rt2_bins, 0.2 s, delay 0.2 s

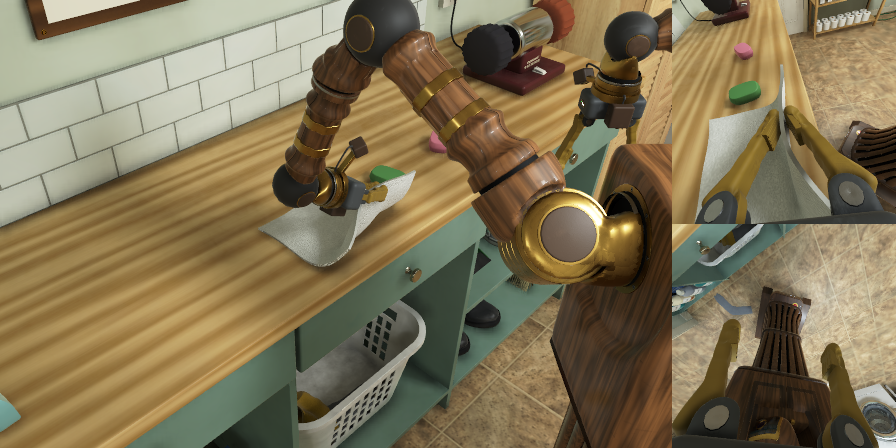R 359 64 1078, 0 0 -100, 0 -100 0, 100. L 414 415 976, 60 -65 -47, -71 -70 7, 3. Camera -526 487 1626, 79 0 -61, 1 -100 1

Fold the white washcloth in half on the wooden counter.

0 128 128 128 128 128 128 0 142 148 126 126 132 129 255
